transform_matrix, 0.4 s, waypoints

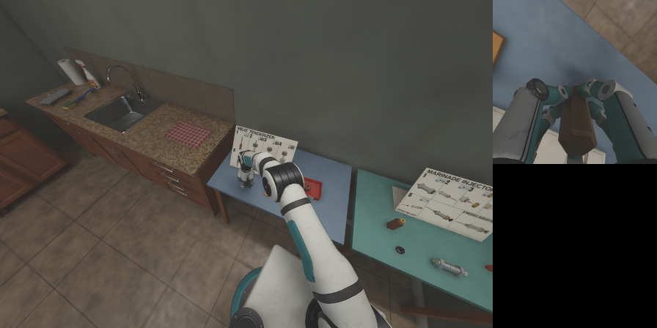R 475 532 72, 0 0 -100, 18 98 0, 24, tips 0 -19 145, 19 -8 147, 11 18 147, -12 16 146, -18 -6 146. Base. Camera 6 232 981, 52 33 -79, 54 -84 0
matrix: -0.984 0.179 -0.003 0.475 0.179 0.984 -0.001 0.532 0.002 -0.002 -1.000 0.072; gripper: 0.024; thumb: 0.000 -0.019 0.145; index: 0.019 -0.008 0.147; middle: 0.011 0.018 0.147; ring: -0.012 0.016 0.146; little: -0.018 -0.006 0.146
base: 0.000 0.000 0.000

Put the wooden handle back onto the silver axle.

matrix: -0.984 0.179 -0.004 0.476 0.179 0.984 -0.003 0.532 0.004 -0.003 -1.000 0.095; gripper: 0.025; thumb: 0.000 0.012 0.122; index: -0.024 0.009 0.105; middle: -0.015 -0.022 0.105; ring: 0.014 -0.019 0.108; little: 0.021 0.007 0.109
